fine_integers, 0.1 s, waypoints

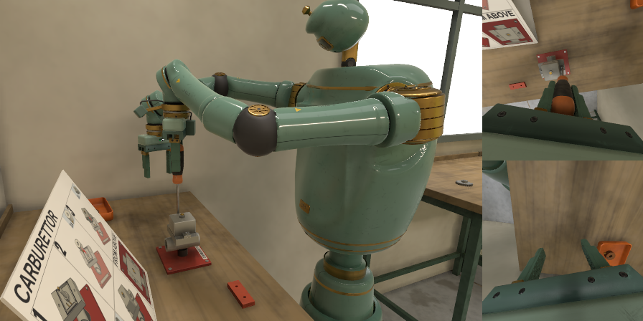R 536 -260 158, 0 0 -100, 86 51 0, 70. L 494 -31 237, 0 0 -100, -23 -97 0, 29. Base. Camera 554 780 444, -26 -94 -23, -96 26 3
53555,-25958,15795,15625,27254,43,6975,49368,-3080,23674,-31203,3577,-69,2888,0,0,0

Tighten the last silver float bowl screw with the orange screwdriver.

53532,-25911,15758,15575,27243,55,6975,49217,-3135,23322,-29358,11146,72,0,2,-1,0
